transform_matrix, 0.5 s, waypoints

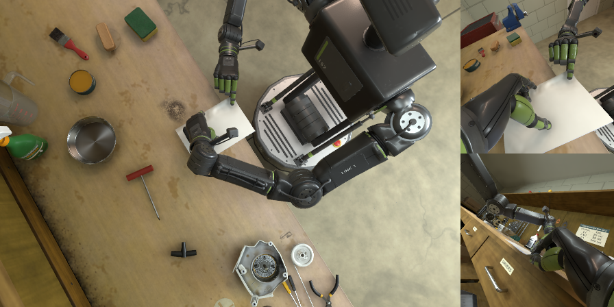R 366 -127 7, 50 73 -47, 28 38 88, 0, tips 16 38 125, 20 51 126, 7 45 63, -10 43 55, -22 42 51. L 468 -88 15, -30 1 -95, 1 100 1, 56, tips 15 1 125, 15 -96 126, 6 -44 72, -10 -40 64, -21 -39 58. Camera 534 141 1072, -7 -11 -99, -85 53 0
right matrix: -0.821 0.276 0.499 0.366 0.571 0.383 0.726 -0.127 0.009 0.882 -0.472 0.007; gripper: 0.000; thumb: 0.016 0.038 0.125; index: 0.020 0.051 0.126; middle: 0.007 0.045 0.063; ring: -0.010 0.043 0.055; little: -0.022 0.042 0.051
left matrix: -0.953 0.013 -0.302 0.468 0.010 1.000 0.011 -0.088 0.302 0.008 -0.953 0.015; gripper: 0.056; thumb: 0.015 0.001 0.125; index: 0.015 -0.096 0.126; middle: 0.006 -0.044 0.072; ring: -0.010 -0.040 0.064; little: -0.021 -0.039 0.058

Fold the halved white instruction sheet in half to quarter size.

right matrix: -0.821 0.276 0.500 0.366 0.571 0.383 0.727 -0.127 0.009 0.882 -0.471 0.007; thumb: 0.017 0.054 0.119; index: 0.019 0.037 0.120; ring: -0.010 0.044 0.055; little: -0.021 0.041 0.052
left matrix: -0.954 0.012 -0.300 0.468 0.009 1.000 0.011 -0.087 0.300 0.008 -0.954 0.008; gripper: 0.072; thumb: 0.015 0.012 0.123; index: 0.015 -0.107 0.123; middle: 0.006 -0.044 0.074; ring: -0.010 -0.040 0.066; little: -0.021 -0.039 0.060
